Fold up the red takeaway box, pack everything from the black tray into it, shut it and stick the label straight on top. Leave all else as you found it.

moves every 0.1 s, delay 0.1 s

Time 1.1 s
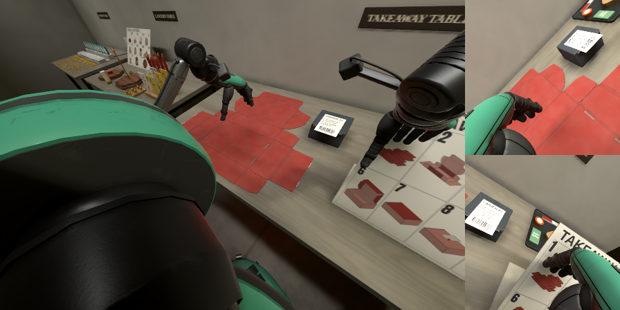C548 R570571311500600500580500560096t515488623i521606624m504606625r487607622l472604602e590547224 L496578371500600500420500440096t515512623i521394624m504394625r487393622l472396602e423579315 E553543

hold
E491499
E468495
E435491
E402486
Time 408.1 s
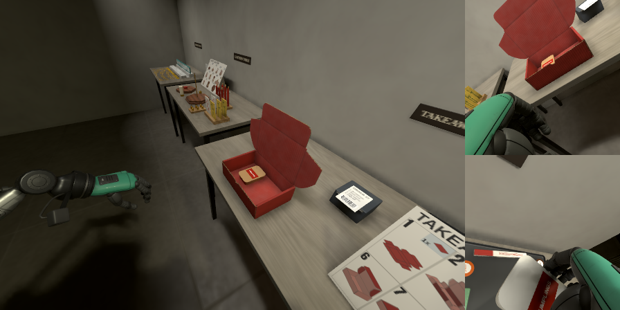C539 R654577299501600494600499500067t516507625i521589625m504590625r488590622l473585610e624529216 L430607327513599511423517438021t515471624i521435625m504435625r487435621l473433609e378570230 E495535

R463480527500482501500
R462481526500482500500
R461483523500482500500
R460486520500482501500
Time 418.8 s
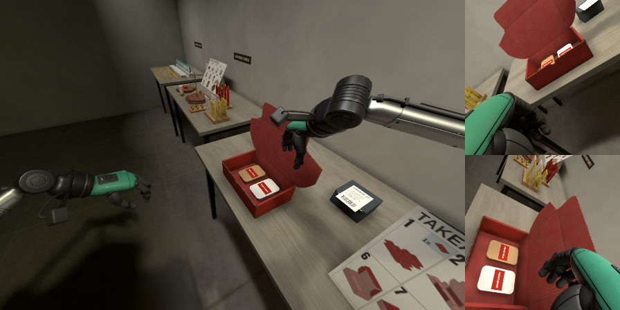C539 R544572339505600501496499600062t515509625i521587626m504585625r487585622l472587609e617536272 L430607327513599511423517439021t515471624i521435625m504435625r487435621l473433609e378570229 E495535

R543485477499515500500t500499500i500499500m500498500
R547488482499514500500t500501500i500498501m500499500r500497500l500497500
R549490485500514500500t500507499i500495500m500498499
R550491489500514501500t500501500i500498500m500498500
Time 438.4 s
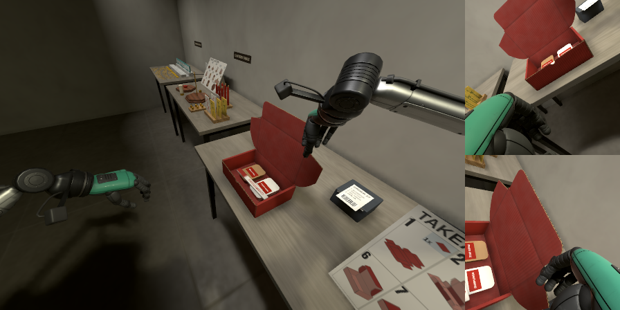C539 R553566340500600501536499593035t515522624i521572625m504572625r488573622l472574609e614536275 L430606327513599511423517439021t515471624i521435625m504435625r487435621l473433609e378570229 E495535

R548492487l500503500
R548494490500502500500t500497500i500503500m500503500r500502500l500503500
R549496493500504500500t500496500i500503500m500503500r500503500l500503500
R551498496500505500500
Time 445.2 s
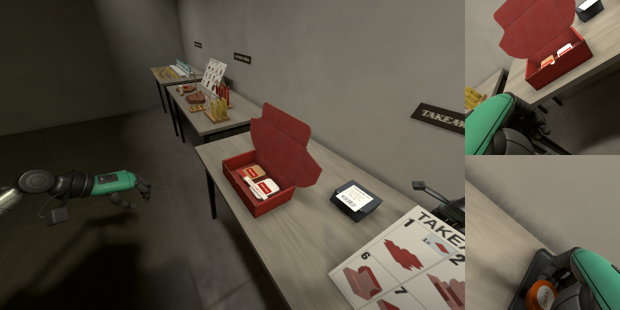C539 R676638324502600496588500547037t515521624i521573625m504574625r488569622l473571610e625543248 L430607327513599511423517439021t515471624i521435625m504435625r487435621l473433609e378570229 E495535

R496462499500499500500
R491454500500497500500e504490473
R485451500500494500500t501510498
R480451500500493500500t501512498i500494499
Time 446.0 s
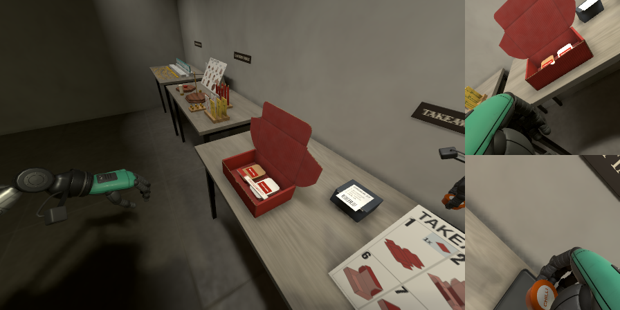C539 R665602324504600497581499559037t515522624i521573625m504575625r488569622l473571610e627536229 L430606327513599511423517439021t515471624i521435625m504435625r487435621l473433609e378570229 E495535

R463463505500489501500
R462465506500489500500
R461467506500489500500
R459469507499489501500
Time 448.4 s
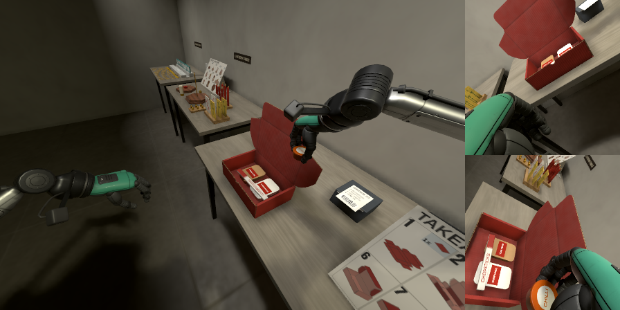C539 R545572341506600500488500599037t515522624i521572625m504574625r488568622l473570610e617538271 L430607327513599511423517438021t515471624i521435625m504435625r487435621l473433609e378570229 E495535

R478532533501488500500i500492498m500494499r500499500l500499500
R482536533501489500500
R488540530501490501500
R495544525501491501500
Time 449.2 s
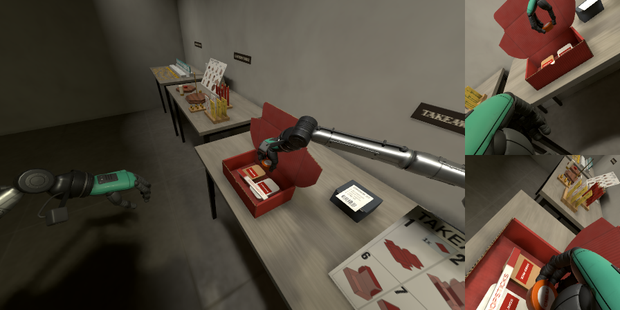C539 R533607365505600502458501591036t515522624i522572625m504574625r488567622l473569610e604549285 L430606326513599511423517439021t515471624i521435625m504435625r487435621l473433609e378569229 E495535

R503513504501499500500
Rt501511498i499494499m500495499
Rt501509499
hold
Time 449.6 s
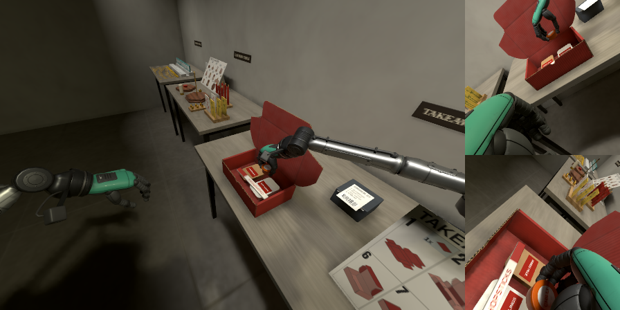C539 R534612366505600502456500590036t515522624i522572625m504574625r488567622l473569610e604550285 L430606326513599511423517439021t515471624i521435625m504435625r487435621l473433609e378569229 E495535

R501501500
R501506500i500495499m501496499
R502513501
R503522502
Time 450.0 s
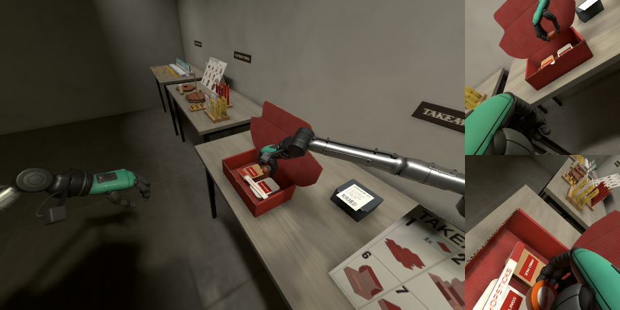C539 R535614366505600503457500590036t515521624i521572625m504573625r488567622l473569610e604552285 L430606326513599511423517439021t515471624i521435625m504435625r487435621l473433609e378569229 E495535

R503527502
R504530502
R503529502
R502524501
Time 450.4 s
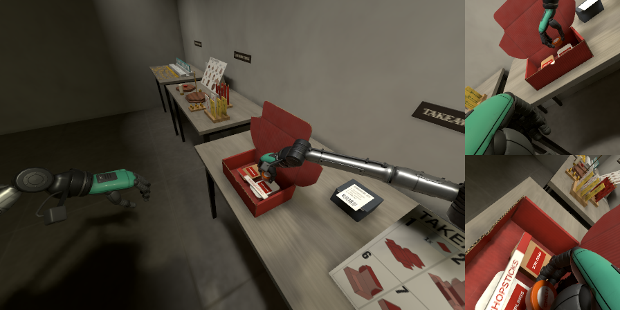C539 R536624367505600502457500590036t515521624i522572625m504573625r488567622l473569610e602555285 L430606326513599511423517439021t515471624i521435625m504435625r487435621l473433609e378569229 E495535

R501517501
R501511501
R500508500
R500505500
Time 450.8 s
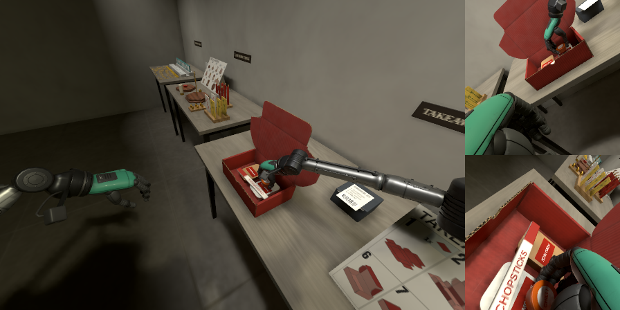C539 R537633368505600502457500590036t515521624i522572625m504573625r488567622l473569610e600559286 L430606326513599511423517439021t515471624i521435625m504435625r487435621l473433609e378569229 E495535

R500503499e499498501
R500502499
hold
hold
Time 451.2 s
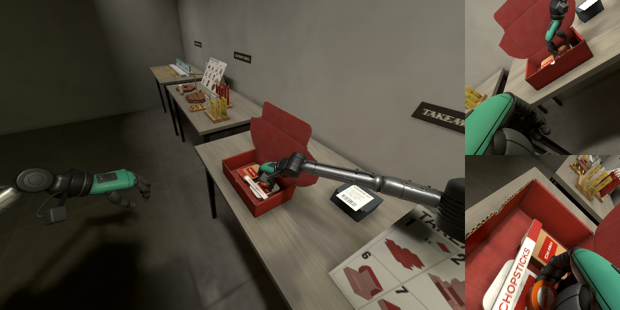C539 R537635368505600503457500590036t515521624i522572625m504573625r488567622l473569610e600559286 L430606327513599511423517439021t515471624i521435625m504435625r487435621l473433609e378569229 E495535

hold
hold
R500500500t500508499i499497500m500497499
Rt500503500i500499500m500499500
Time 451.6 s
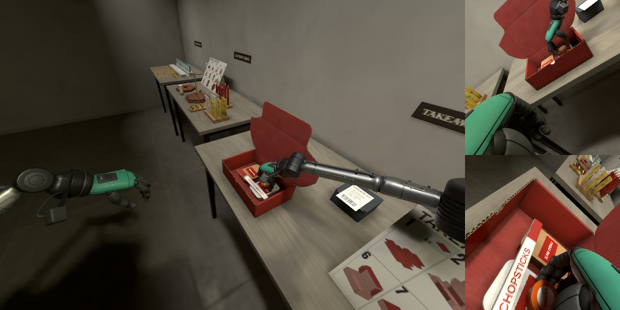C539 R536635368505600503457500590036t515521625i522572625m504574625r488567622l473569610e600559286 L430606327513599511423517439021t515471624i521435625m504435625r487435621l473433609e378569229 E495535

Rt500499500i500501500m500501500r500501500l500501500
Rt500499500m500501500r500502500l500502500
Rt500498500i500502500m500502500r500503500l500503500
Rt500498500i500502500m500503500r500503500l500503500
Rt500493500i500506500m500505500r500507500l500507500
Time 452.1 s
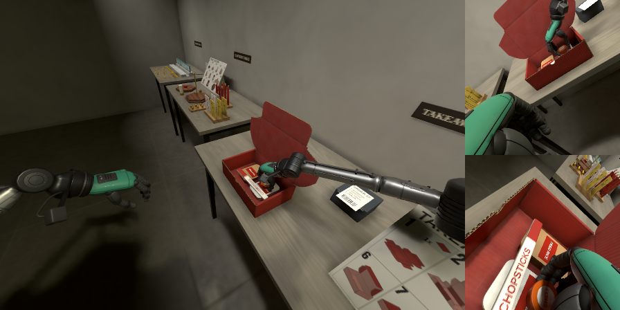C539 R536635368505600503457500590040t515520625i522574625m504576626r488570622l473571610e600559286 L430606327513599511423517439021t515471624i521435625m504435625r487435621l473433609e378569229 E495535

Rt500488499i500509500m500508499r500513500l501511500
Rt500488499m500506500r500512500l501510500
Rt500495500l500507500
Rt500501500i499501500l499504499
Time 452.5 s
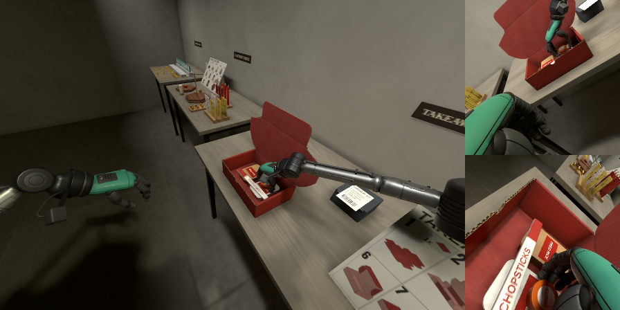C539 R536635368505600503457500590060t515508624i522583625m504583625r488582622l473582610e600559286 L430606327513599511423517439021t515471624i521435625m504435625r487435621l473433609e378569229 E495535

hold
Rl500502500
Rl500501500
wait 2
R500491500
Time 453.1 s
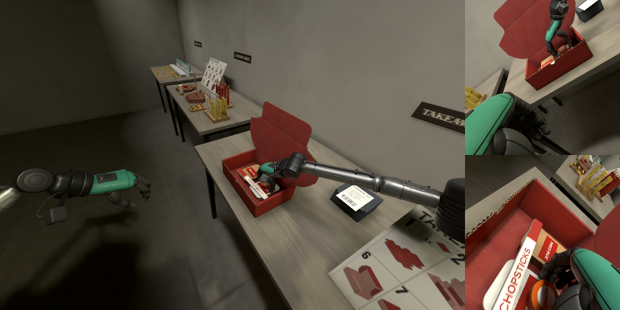C539 R536635368505600503457500590058t515510624i521583625m504584626r488584622l472586609e600559286 L430606327513599511423517439021t515471624i521435625m504435625r487435621l473433609e378569229 E495535

R499481499
R498470498
R498462497
R497455495500501500500
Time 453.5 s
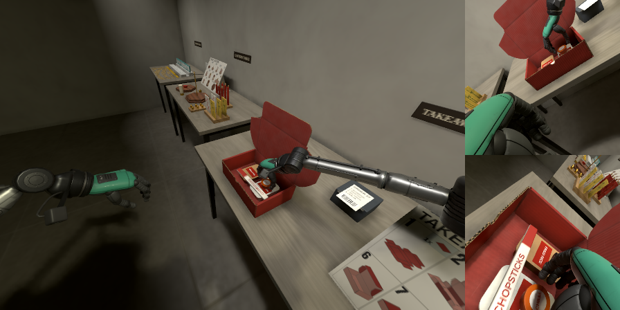C539 R536625367505600503457499590058t515510624i521583625m504584626r488584622l472586609e603555285 L430606327513599511423517439021t515471624i521435625m504435625r487435621l473433609e378569229 E495535

R497452493500503500500
R497451490499505500500e508481498
R497451487499507500500
R499454483499508500500
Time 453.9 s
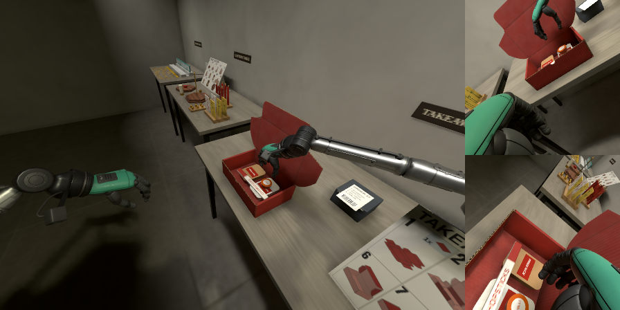C539 R535607364505600503461499592058t515510624i521583625m504584626r488584622l472586609e606549284 L430606326513599511423517439021t515471624i521435625m504435625r487435621l473433609e378569229 E495535

R501456480500510500500
R506458476500512500500
R511459473499512500500
R516461471499513500500e513483485
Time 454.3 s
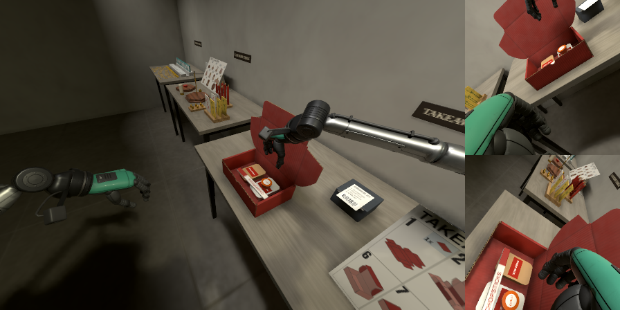C539 R535588356505600503475498597058t515510624i521583625m504584626r488584622l472586609e609543281 L430606326513599511423517439021t515471624i521435625m504435625r487435621l473433609e378569229 E495535

R520464470499514500500
R525469470499514501500
R530475471499514501500t500499500i500502500m500501499r500502500l500501500
R537478475499515500500
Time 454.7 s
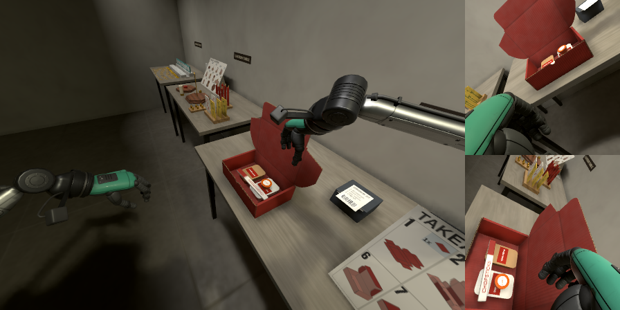C539 R544573343504600502494498600058t515510624i521583625m504584626r488584622l472586609e616538273 L430606327513599511423517439021t515471624i521435625m504435625r487435621l473433609e378570229 E495535

R542482479499515500500t500498500i500502500m500502500r500502500l500502500
R545485483499515501500t500497500i500503500m500503500r500502500l500502500
R548488487499514501500i500502500m500502500l500502500
R550491492499514501500t500495500i500504500m500504500r500504500l501501500
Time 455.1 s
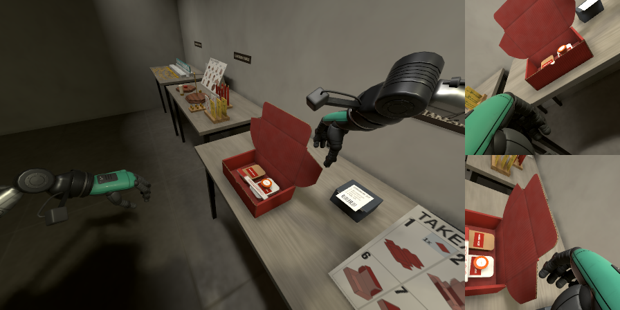C539 R564564332503600501519499598063t515508624i521586625m504586625r488586622l472588609e624535254 L430606327513599511423517439021t515471624i521435625m504435625r487435621l473433609e378570229 E495535

R551495495499513501500t500498500i500502500m500501500r500502500l500502500
R551498500500512500500t500494500i500505500m500505500r500506500l500505498
R551501503500512500500t500498500i500502500m500502500r500502500l500502499
R550505503500512500500t500494500i500506500m500506500r500506500l500505498
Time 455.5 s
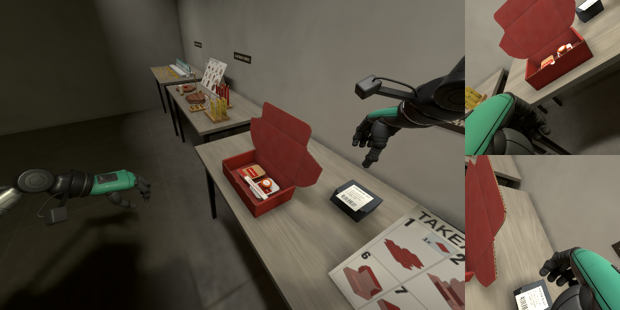C539 R586562331502600500538499593071t515504624i521590625m504590625r488591622l472592608e627534241 L430606327513599511423517439021t515471624i521435625m504435625r487435621l473433609e378570229 E495535

R549507501500512501500t500498500i500502500m500502500r500501500l500502500e502503479
R548509499500512500500t500495500i500505500m500505500r500505500l500505498
R548511498501512500500t500498500i500501500m500502500r500502500l500501500
R548513496501512500500t500496500i500504500m500505500r500505500l500504498
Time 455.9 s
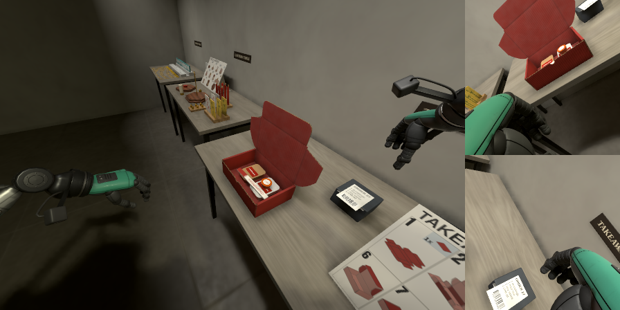C539 R607565331500600500554500584081t515499624i521595625m504594625r488595622l473595607e627534231 L430606326513599511423517439021t515471624i521435625m504435625r487435621l473433609e378569229 E495535

R547515494500512500500t500498500i500502500m500502500r500502500l500503499
R546517494500512500500t500497500i500503500m500503500r500503500l500503499
R544519494501512500500e499502490
R542523492500512500500
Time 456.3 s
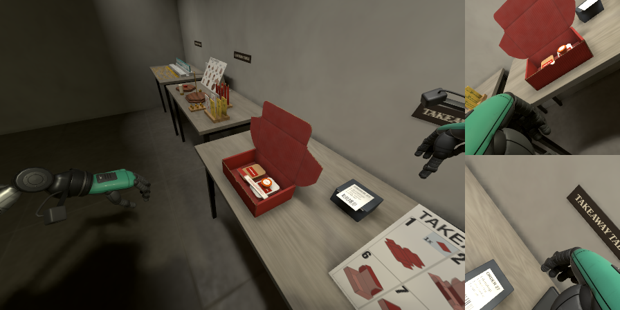C539 R625571329500600500566500575086t515496624i521598625m504597625r488598622l472599605e627533227 L430606326513599511423517439021t515471624i521435625m504435625r487435621l473433609e378569229 E495535

R540526490500511499500
R538529487500511499500
R535531486500511499500
R532536486500510500500
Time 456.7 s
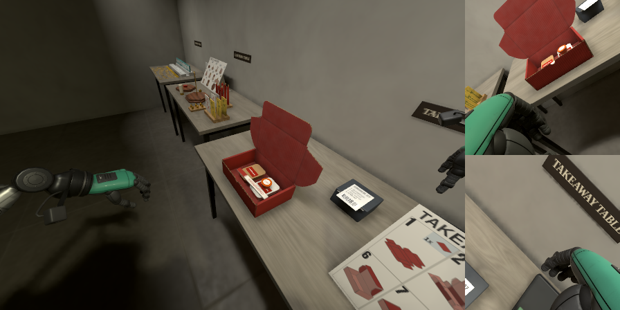C539 R643582324500600500578500562089t515495624i521598625m504599625r488599622l472599605e626534222 L430606326513599511423517439021t515471624i521435625m504435625r487435621l473433609e378569229 E495535

R528540487501509500500
R520542487501508499500e500503499
R513541488500507499500
R508537491500506500500
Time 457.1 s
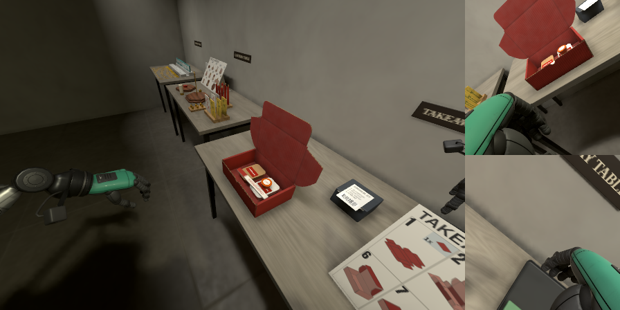C539 R655600318500600500586500551089t515495624i521598625m504599625r488599622l472599605e626534221 L430606326513599511423517439021t515471624i521435625m504435625r487435621l473433609e378569229 E495535

R504533494500504500500
R502531495500503500500
R501531495500502500500
R501531496500502499500
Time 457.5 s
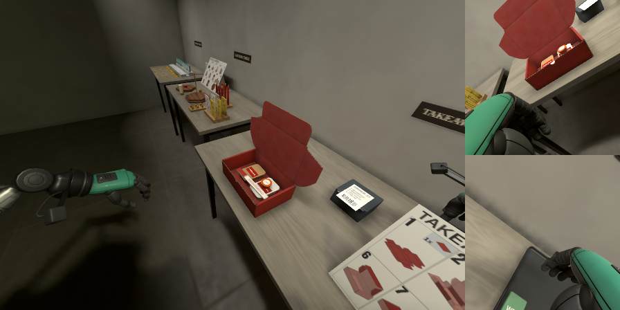C539 R657617315499600500590500544089t515495624i521598625m504599625r488599622l472599605e627535225 L430606326513599511423517439021t515471624i521435625m504435625r487435621l473433609e378569229 E495535

R500530498
R499524499
R499517499
R500508499
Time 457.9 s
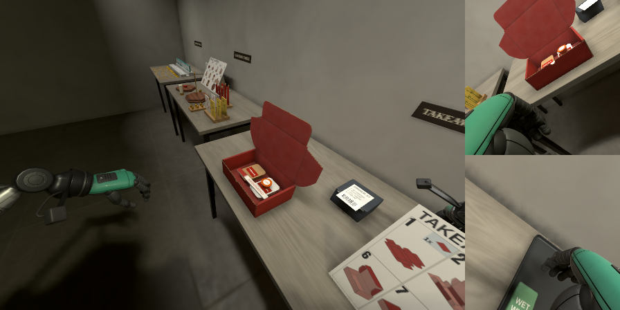C539 R657628314500600500590500543089t515495624i521598625m504599625r488599622l472599605e627536229 L430606326513599511423517439021t515471624i521435625m504435625r487435621l473433609e378569229 E495535

hold
R499500500
hold
hold
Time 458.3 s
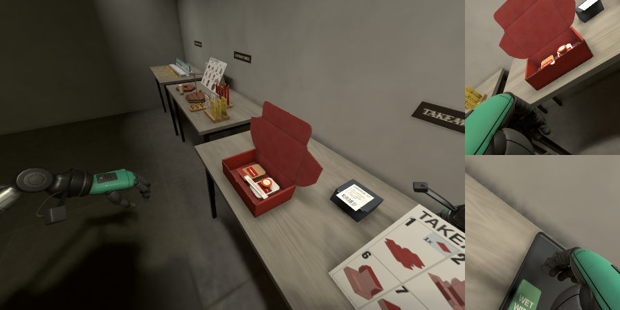C539 R657630313500600500590500543089t515495624i521598625m504599625r488599622l472599605e627536230 L430606326513599511423517439021t515471624i521435625m504435625r487435621l473433609e378569229 E495535

R500504500
R499509499
R499515499
R499519499
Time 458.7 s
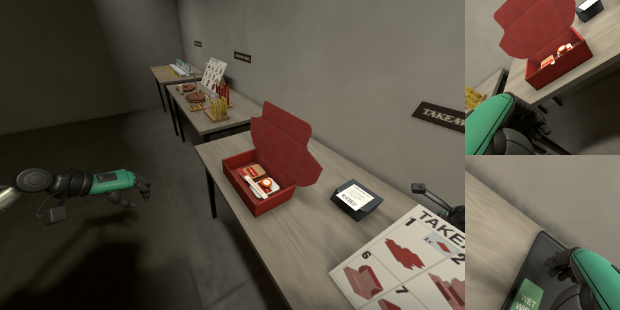C539 R657633313500600500590500543089t515495624i521598625m504599625r488599622l472599605e627537232 L430606326513599511423517439021t515471624i521435625m504435625r487435621l473433609e378569229 E495535

R499517499
R499513499
R499510499
R500508499
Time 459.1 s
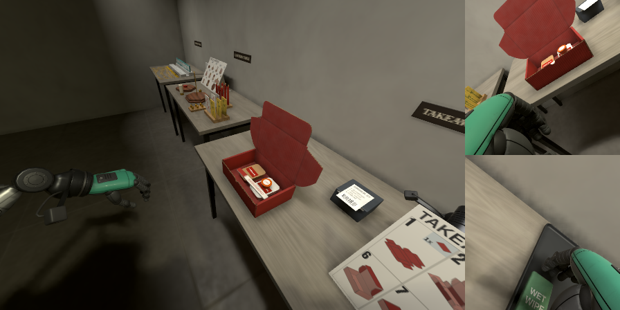C539 R656640313500600500590500543089t515495624i521598625m504599625r488599622l472599605e627538236 L430606326513599511423517439021t515471624i521435625m504435625r487435621l473433609e378569229 E495535

R500506500
R499504501
hold
hold
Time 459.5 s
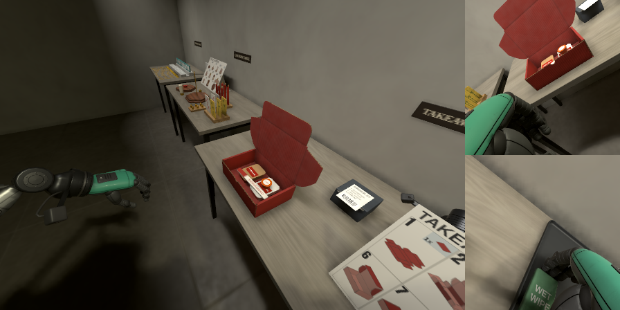C539 R656642313501600500590499543089t515495624i521598625m503599625r488599622l472599605e627539237 L430606326513599511423517439021t515471624i521435625m504435625r487435621l473433609e378569229 E495535

R500501500500500501500
Rt500507500i500494500m501494500r500495500l500498501
Rt500511500i500489500m501488500r500490500l500493503
Rt500505501i500498501m501498501r500494500l500495502
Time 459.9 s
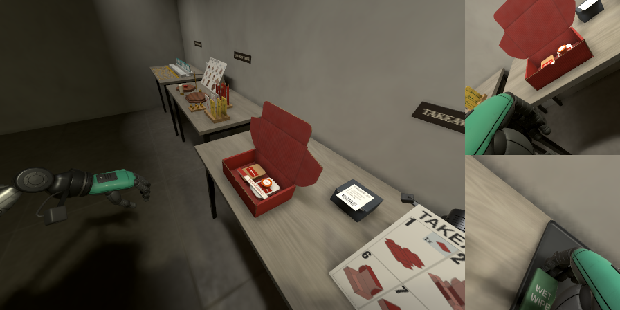C539 R656642313500600500590500543079t515500624i521593625m504595625r488594622l472597606e627539237 L430606326513599511423517439021t515471624i521435625m504435625r487435621l473433609e378569229 E495535

Rt500509501i500497501m500497501r500495500l500495502
Rt501515501i500494501r500499500
Rm500497500l500498501
Rm500496500r500498500
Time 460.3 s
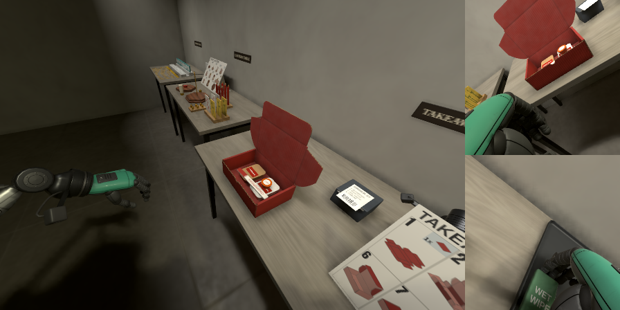C539 R656642313500600500590499543076t516502625i521593626m504593625r487593622l472592608e627539237 L430606326513599511423517439021t515471624i521435625m504435625r487435621l473433609e378569229 E495535

Rt500513500i500493500
Rt499513500
Rm500496500
hold
R500499499
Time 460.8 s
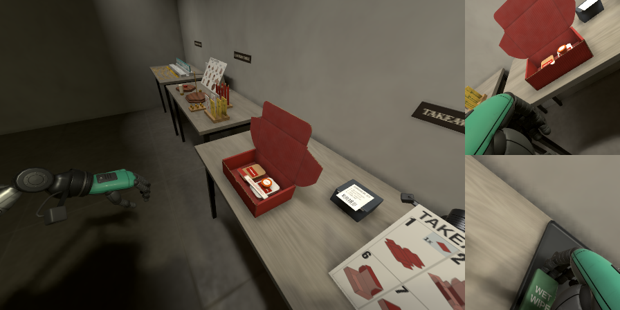C539 R656642313500600500590500543076t515502625i521593626m504593625r487593622l472591609e627539237 L430606326513599511423517439021t515471624i521435625m504435625r487435621l473433609e378569229 E495535

R501494500
R501489500
R501488500
R500486501
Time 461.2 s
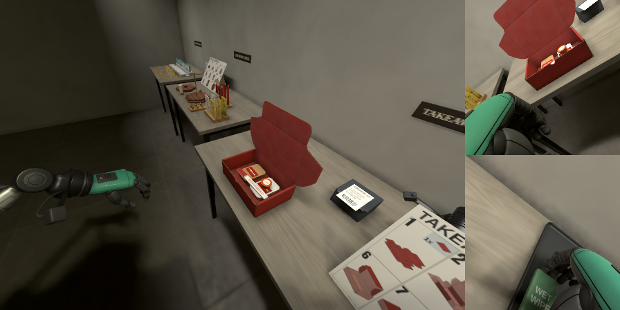C539 R657638313500600500590500543076t515502625i521593626m504593625r487593622l472591609e627538235 L430606326513599511423517439021t515471624i521435625m504435625r487435621l473433609e378569229 E495535

R500483501
R500476502e501498486
R500468502500499500500
R499471501
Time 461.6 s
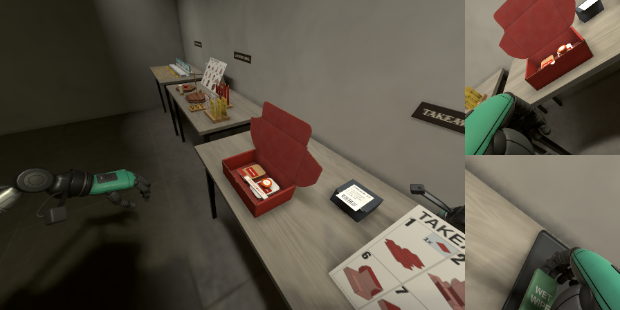C539 R657628314500600501590500544076t515502625i521593626m504593625r487593622l472591609e627537229 L430606327513599511423517439021t515471624i521435625m504435625r487435621l473433609e378570229 E495535

R499486500
hold
R500500501
hold
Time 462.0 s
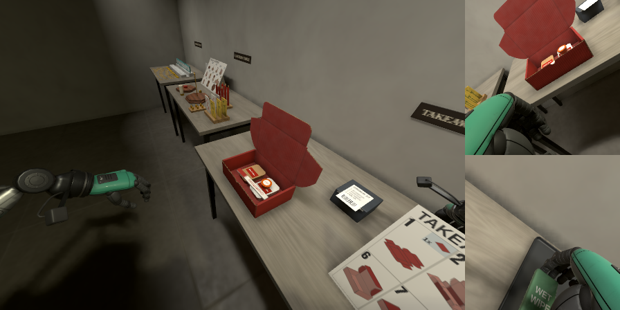C539 R656625314500600500590500544076t515502625i521593626m504593625r487593622l472591609e627536227 L430606327513599511423517438021t515471624i521435625m504435625r487435621l473433609e378570229 E495535

R499488501500498500500
R495467504500495500500
R492454508500493500500
R490451511500491500500
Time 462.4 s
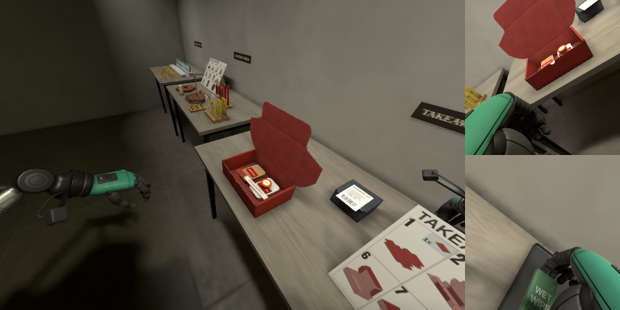C539 R654613316500600501587500549076t515502625i521593626m504593625r487593622l472591609e626535223 L430606327513599511423517439021t515471624i521435625m504435625r487435621l473433609e378570229 E495535

R488453512500490500500
R485456513500489500500e499501494
R479459513500488500500
R474459513500487500500
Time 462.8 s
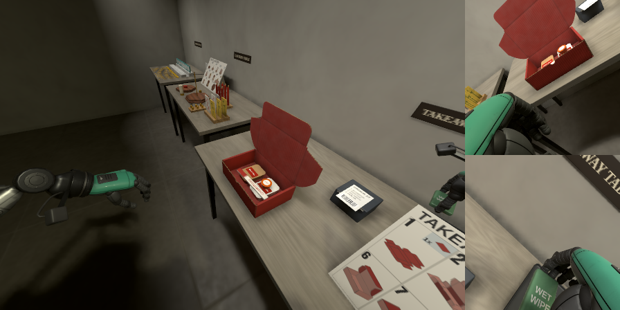C539 R648593322500600501578499563076t515502625i521593626m504593625r487593622l472591609e626534220 L430606327513599511423517439021t515471624i521435625m504435625r487435621l473433609e378569229 E495535

R469461513499487500500
R465464513499487501500
R462468512500488501500
R459470513500488500500
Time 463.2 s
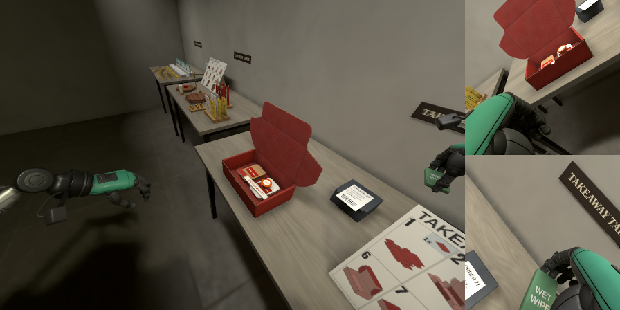C539 R635579327500600500566500575076t515502625i521593626m504593625r487593622l472591609e626534222 L430606327513599511423517439021t515471624i521435625m504435625r487435621l473433609e378569229 E495535

R457474512500488500500
R453478510500488500500
R452481507500487500500
R452482505500487501500t498513500m501496500r501497500
